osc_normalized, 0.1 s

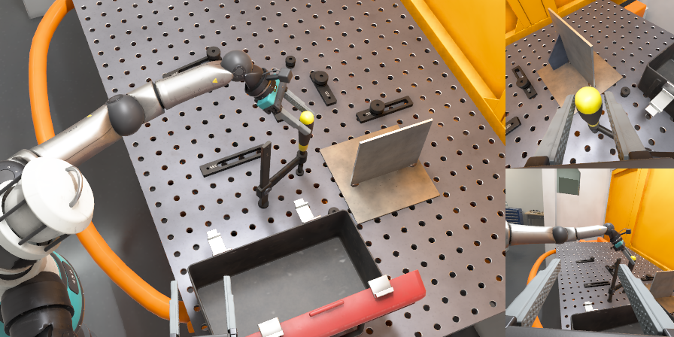R 301 -168 1313, 29 96 -7, 96 -29 1, 80. L 688 208 1120, 60 -43 -68, -58 -82 0, 40. Camera 206 -633 2441, 20 49 -85, 93 -37 0

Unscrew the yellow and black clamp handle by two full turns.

[0.000, 0.000, 0.000, 0.000, 0.000, 0.000, -1.00, 0.001, -0.002, -0.002, 0.000, 0.000, 0.000, 0.35]
